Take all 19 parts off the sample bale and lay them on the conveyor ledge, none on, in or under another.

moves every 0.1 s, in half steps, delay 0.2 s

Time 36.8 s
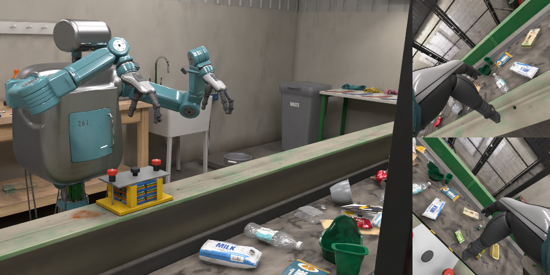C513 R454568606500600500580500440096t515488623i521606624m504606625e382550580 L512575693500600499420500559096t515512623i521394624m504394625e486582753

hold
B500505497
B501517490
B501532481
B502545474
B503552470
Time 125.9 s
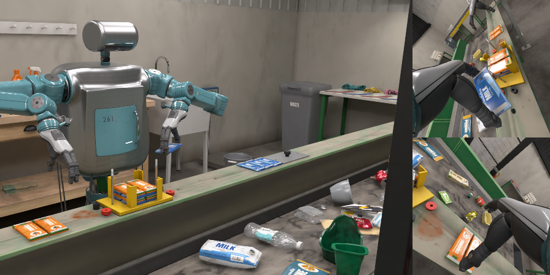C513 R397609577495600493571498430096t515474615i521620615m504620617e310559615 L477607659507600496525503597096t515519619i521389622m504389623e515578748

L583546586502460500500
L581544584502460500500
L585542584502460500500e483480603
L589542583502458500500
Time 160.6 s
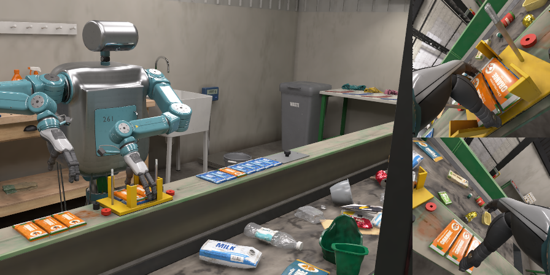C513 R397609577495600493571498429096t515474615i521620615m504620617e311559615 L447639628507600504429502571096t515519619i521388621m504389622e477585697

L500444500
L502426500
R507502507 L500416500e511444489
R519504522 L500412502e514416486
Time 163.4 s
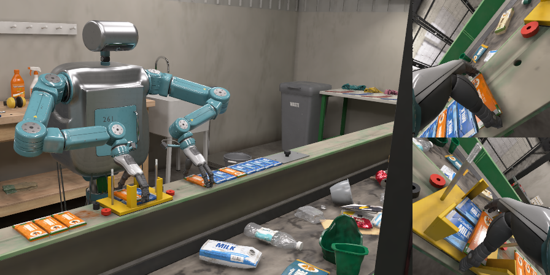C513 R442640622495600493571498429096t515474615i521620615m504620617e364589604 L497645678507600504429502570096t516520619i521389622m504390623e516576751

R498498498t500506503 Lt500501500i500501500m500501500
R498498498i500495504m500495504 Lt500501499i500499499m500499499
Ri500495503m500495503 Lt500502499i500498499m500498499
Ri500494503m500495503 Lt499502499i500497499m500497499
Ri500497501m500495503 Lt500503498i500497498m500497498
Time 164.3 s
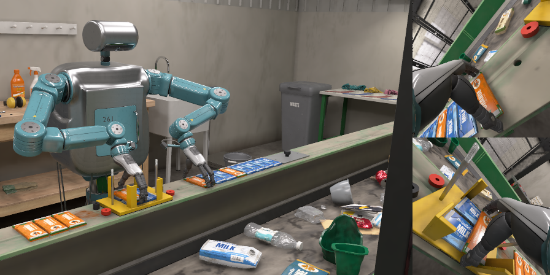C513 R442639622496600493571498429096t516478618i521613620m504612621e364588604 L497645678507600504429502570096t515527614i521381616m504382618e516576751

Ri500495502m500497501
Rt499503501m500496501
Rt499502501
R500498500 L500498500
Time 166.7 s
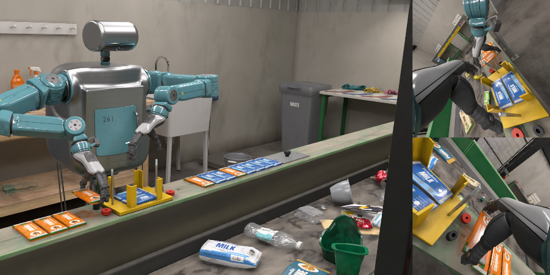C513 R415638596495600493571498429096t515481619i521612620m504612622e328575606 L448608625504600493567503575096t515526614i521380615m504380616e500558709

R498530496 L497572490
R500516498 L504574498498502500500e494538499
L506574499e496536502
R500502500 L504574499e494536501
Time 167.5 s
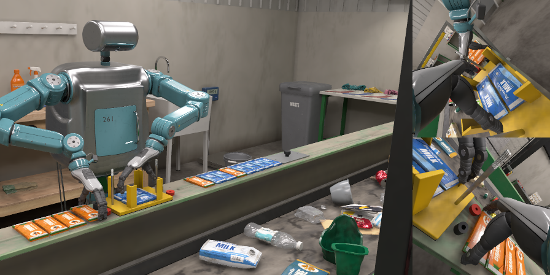C513 R414644595495600493571498429096t515481619i521612620m504612622e328578607 L448638622503600492571503571096t515526614i521380615m504380616e494575705

L502520500
hold
hold
Rt498502501i500497501m500498501 L498500500t500498502i500502502m500503502
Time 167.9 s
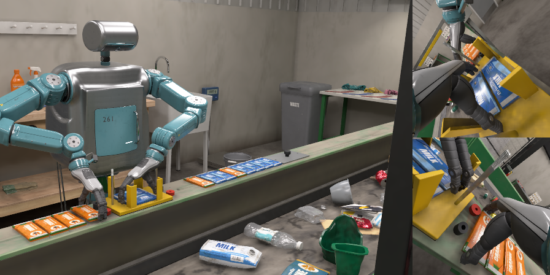C513 R414644595495600493571498429096t516481619i521613621m504612622e328578607 L448642622504600492571503571096t515526614i521380615m504380616e492579705

Rt500501500i500499500m500499500 L496502501t500495503i500504503m500505503
Rt500499500i500501500m500501500 Li500504503m500505503
Rt500499499i500502499m500502499 Lt500496502i500505503m500504503
Rt499498499i500502499m500502498 Li500505503m500504503
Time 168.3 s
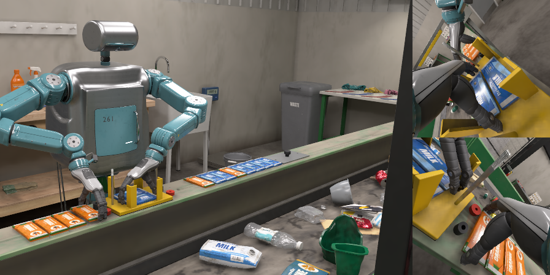C513 R414644595495600493571498429096t516481619i521614620m504613622e328578607 L447642622504600492571503571096t515524616i521383618m504384619e492579705

Rt504497498i500502498m500503498 Li500505503m500504503
Rt500494496i500506495m500505496 Lt500496502i500504503m500505503
Rt501495497i500505496m500505497 Lt500496503i500504503m500506503
Rt496497498m500504497 Lt500501500i500499500m500506503
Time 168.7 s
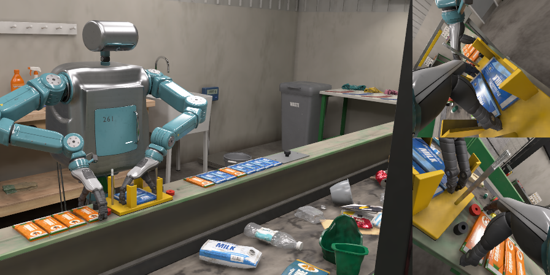C513 R414644595495600493571498429096t518477617i521616618m504616619e328578607 L447642622504600491571504571096t515523617i521388621m504386622e492579705

Rt498499500 Lm500507503
Li500500499m500507502
Lt500499500i500499499m500508502
Rt500500499 Li500498498
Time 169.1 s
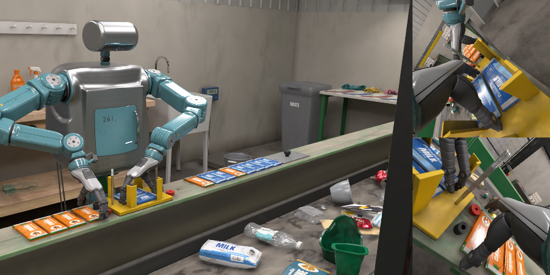C513 R414644595495600493571498429096t515474615i521620615m504620616e328578607 L447642622503600491571504571096t515524617i521389622m504389624e492579705

Li500498498
hold
R502496498 L504504501
R502486498
R500472498 L504502501
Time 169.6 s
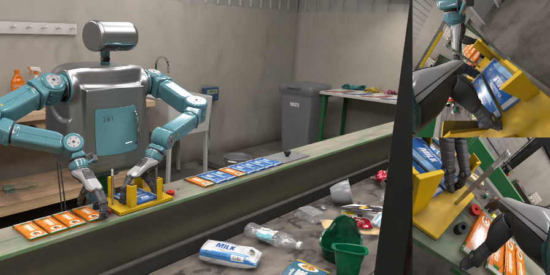C513 R414644595495600493571498429096t515474614i521620615m504620616e328578607 L447642622503600491571505571096t515523617i521389622m504390624e492579705

R500458500 Lt500496502i500507503m500503501
R495442491 L502500504t500494502i500509503m500504500
R483424476 L502496502
R465414460 L502488502
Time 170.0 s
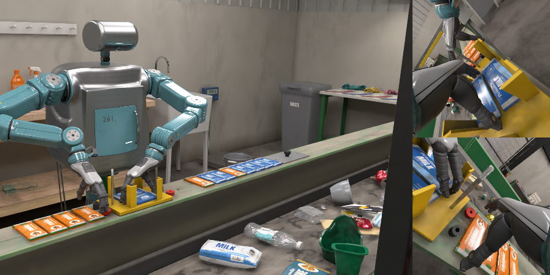C513 R413634593496600493571498430096t515474614i521620615m504620616e326574607 L447641622503600491571504571096t515521618i521390623m504391624e493579706

R447414446 L500478500m500504501
R440420443 L500468502
R445428448 L502456502
R459444459 L502444502
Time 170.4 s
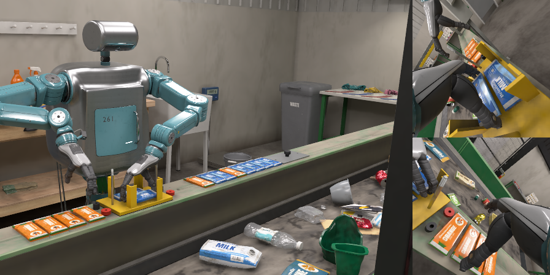C513 R402616583496600493571498430096t515474614i521620615m504620616e316563611 L447636623504600491571504571096t515521618i521391623m504391624e493576706

R470462472 L502438502e510460499
R484478482 L502438500e508458499
R493490493 L502446500
L500462500
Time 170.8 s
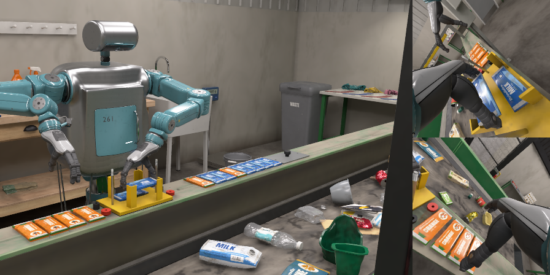C513 R397609577496600493571498430096t515474614i521620615m504620616e310559615 L447624623504600492571503571096t515521618i521391623m504391624e496569706

R500500500 L500482500
hold
hold
hold
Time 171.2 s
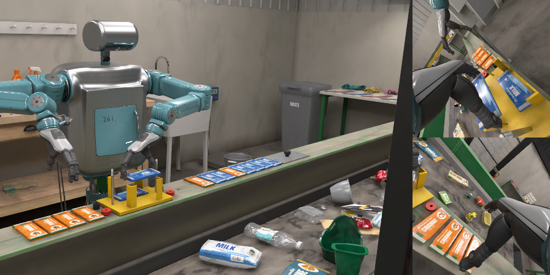C513 R397609577495600493571498429096t515474614i521620615m504620616e310559615 L447620623504600492571503571096t515521618i521391623m504391624e496566706

L500490500
L500476500
L500458500
L502446504502496500500
L517442522502482498500
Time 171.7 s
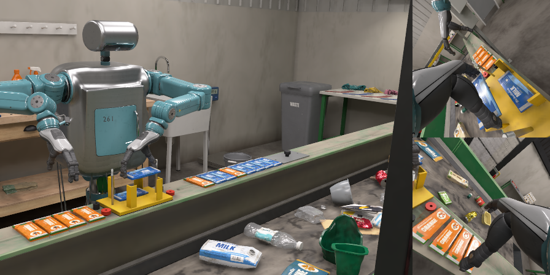C513 R397609577495600493571498429096t515474614i521620615m504620616e310559615 L447617623504600492571503571096t515521618i521391623m504391624e496564706

L536446544502466498500
L552468564502452500500e551446566
L562490577500444502500
L567504582500440502500
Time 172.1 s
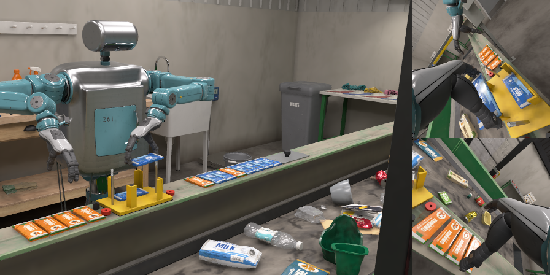C513 R397609577496600493571498429096t515474614i521620615m504620616e310559615 L453605629506600493557502582096t516521618i521391623m504391624e504554714

L569506582502438500500
L569508580502438500500
L566512574502440500500
L555526566502440500500
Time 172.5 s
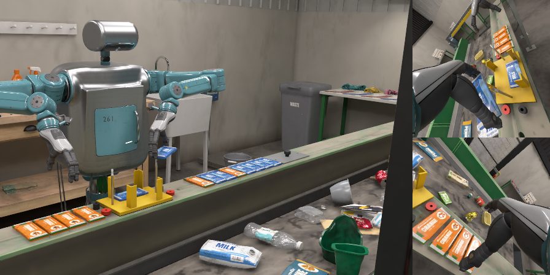C513 R397609577496600493571498429096t515474614i521620615m504620616e310559615 L469606648508600496512503599096t516521618i521391623m504391624e513551731

L543544553502438500500e509518521
L529570535502438500500e499534490
L517592522502440500500e492554469
L514600514500440500500e487566461
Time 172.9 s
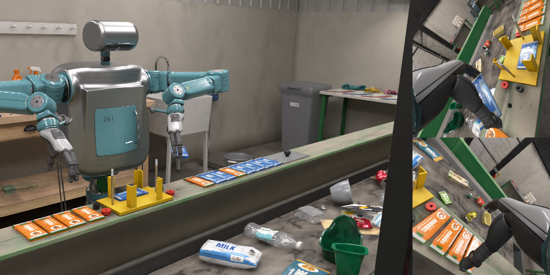C513 R397609577495600493571498429096t515474614i521620615m504620616e310559615 L478612659509600500473502596096t516521618i521391623m504391624e515555737

L516600512500444500500e483568464
L518588516500456500500
L519574522502468500500
L519554522
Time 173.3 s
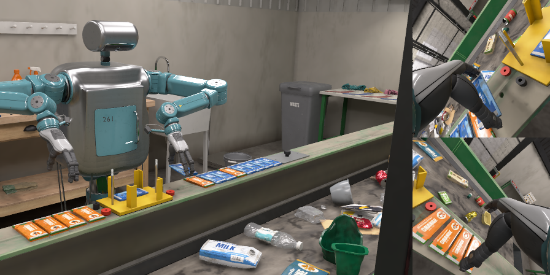C513 R397609577495600493571498429096t515474614i521620615m504620616e310559615 L482635663507600504435502576096t516521618i521391623m504391624e512569730

L517540520500494498500t499497501m500504501
L512524513
L507514507
L504506501
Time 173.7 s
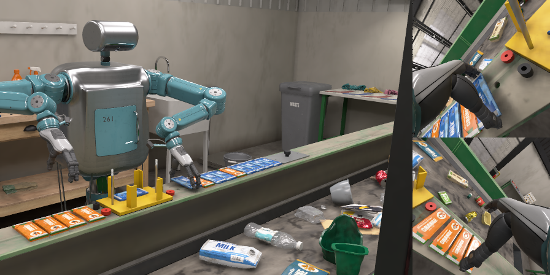C513 R397609577495600493571498429096t515474614i521620615m504620616e310559615 L485644666507600505429502570096t515521618i521391623m504391624e512575733

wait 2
Lt499498501i500505502m500503501
L500500500t500499500i500502500m500501500
L500498500t500501500i500499500m500499500
Lt500501499i500499499m500498499
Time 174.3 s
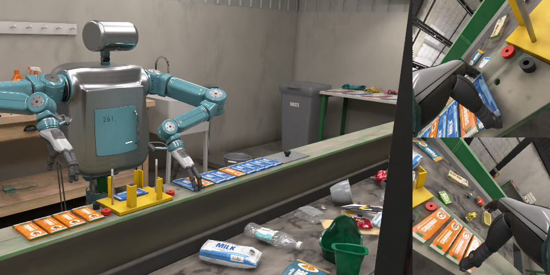C513 R397609577495600493571498429096t515474614i521620615m504620616e310559615 L486645667508600504429503570096t515522618i521391623m504391625e512575733

L500496502t500502499i500498499m500498499
L500494502t501502498i500498498m500498498
L500490500t502505496i500490493m500493495
L500484500t498507495i500483488m500490493e504484499
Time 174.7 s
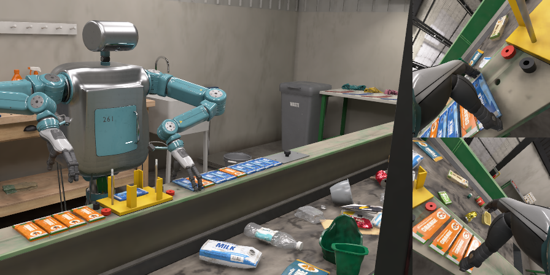C513 R397609577495600493571498429096t515474614i521620615m504620616e310559615 L486644667508600504429502570096t516524616i521391623m504389623e513575734

L500468500500502500500t498505497i500489492e504476499
L496454499500504500500t498502499i500497497m500496497e506470503
L489432493500518500500t500497502e509456507
L484414486500534500500e512442515
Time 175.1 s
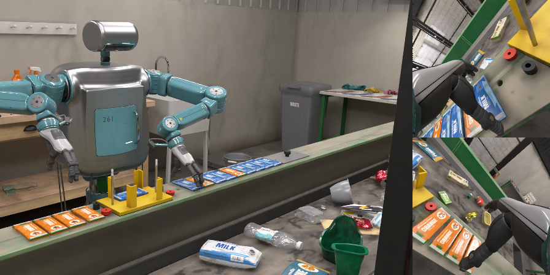C513 R397609577495600493571498429096t515474614i521620615m504620616e310559615 L486639667508600504430502571096t515530613i521377614m504380617e513570734

L481400478500550500500e508432519
L476396473502558500500
L467406466502562502500
L459420459500564502500
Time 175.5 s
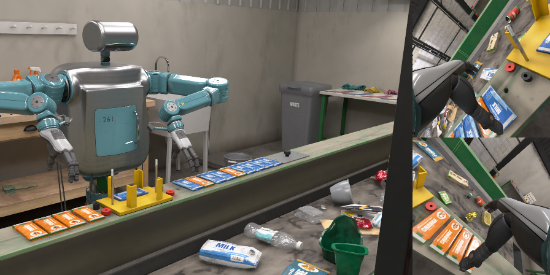C513 R397609577495600493571498429096t515474614i521620615m504620616e310559615 L481618663509600502457502590096t515527615i521380615m504380617e515557738

L445446450498564500500
L432472442498564500500e485480460
L421490433500564500500
L418498428500564500500
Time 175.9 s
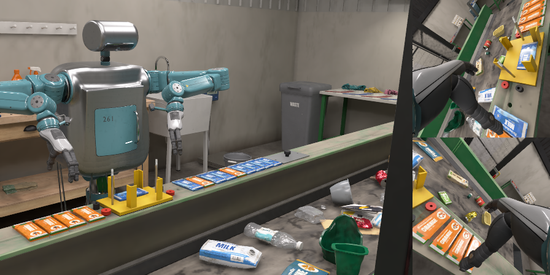C513 R397609577495600493571498429096t515474614i521620615m504620616e310559615 L470606653508600498502502600096t515527615i521380615m504380617e514550734

L418502428498564502500
L421504431498562502500
L423510433498560500500
L429520436498556500500
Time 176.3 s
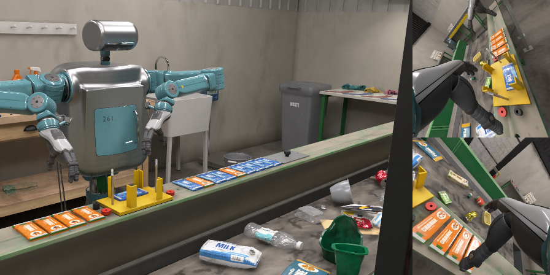C513 R397609577495600493571498429096t515474614i521620615m504620616e310559615 L455605640506600495541502591096t515527615i521380615m504380617e506551718

L452544454498540500500
L475564477498520500500e476544471
L491574495e491538489
L496574502498502500500e496538497
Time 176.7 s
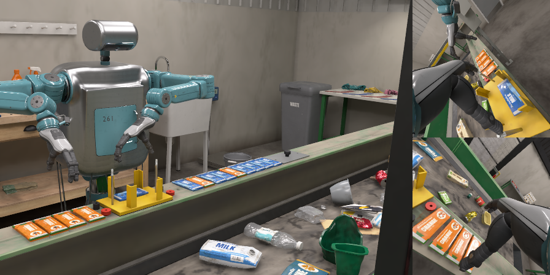C513 R397609577495600493571498429096t515474614i521620615m504620616e310559615 L442612628504600493569503572096t515527615i521380615m504380617e498560707

L496574502e496540499
L498572500500500500500e492540497
L498572502e492540499
L501568504e492538501
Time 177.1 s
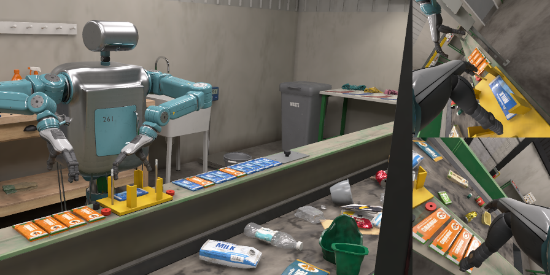C513 R397609577495600493571498429096t515474614i521620615m504620616e310559615 L441627628504600492571503571096t515527615i521380615m504380617e496568706

L501558504e494534503
L500544502e494524501
L498524502
hold
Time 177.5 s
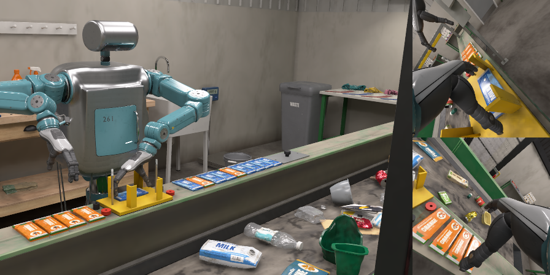C513 R397609577495600493571498429096t515474614i521620615m504620616e310559615 L441641629503600492571503571096t515527615i521380615m504380617e495575706

L500500500
hold
hold
L500498498t500496502i500505503m500505503
L498498498t500496503
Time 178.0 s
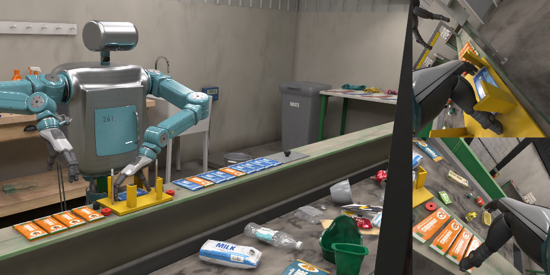C513 R397609577495600493571498429096t515474614i521620615m504620616e310559615 L441642629504600492571503571096t515527615i521380615m504380617e495575706

Li500504503m500505503
Lt500497502i500503503m500504503
Lt500497501i500503502m500504503
Lt500496501i500505503m500504503
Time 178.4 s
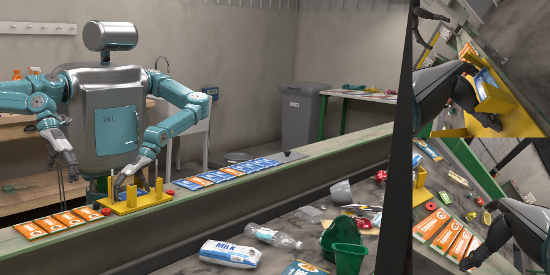C513 R397609577495600493571498429096t515474614i521620615m504620616e310559615 L441642629504600492571503571096t515524617i521384618m504385620e494575706

Lt500495502i500506503m500505503
Lm500506503
Lt500501500i501499500m500507503
Lm501507502
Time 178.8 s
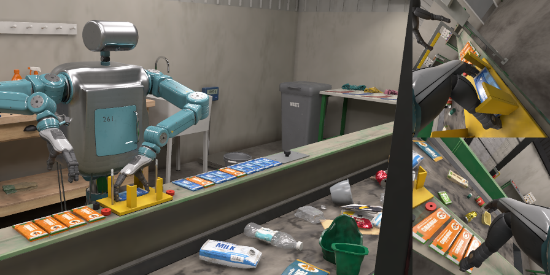C513 R397609577495600493571498429096t515474614i521620615m504620616e310559615 L440642629503600492571504571096t515521618i521388621m504388623e494575706

Lm501508502
Lt500496501i500504501m501503500
Lt500493502i500507502m500504500
hold
Lm500505501
hold
L502502502t500497501
hold
